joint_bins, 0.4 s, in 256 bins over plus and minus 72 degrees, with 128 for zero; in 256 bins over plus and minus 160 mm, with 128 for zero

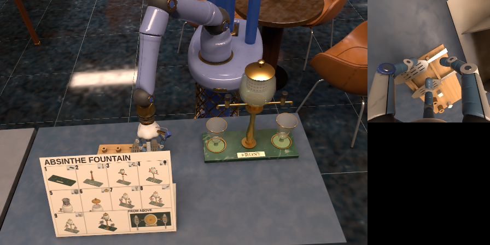R joints 37 50 13 101 -3 19 22, 540 -204 56, 24 4 -97, 64 -76 12, 53, tips 0 -35 147, 30 17 147, -30 18 147. Torso joints 589. Base. Camera 1267 106 1065, -66 -15 -74, -17 98 -5

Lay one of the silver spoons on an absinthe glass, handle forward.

130 129 129 128 128 127 127 97 128 128 128 128 128 128 128 128 128 128 128 128 128
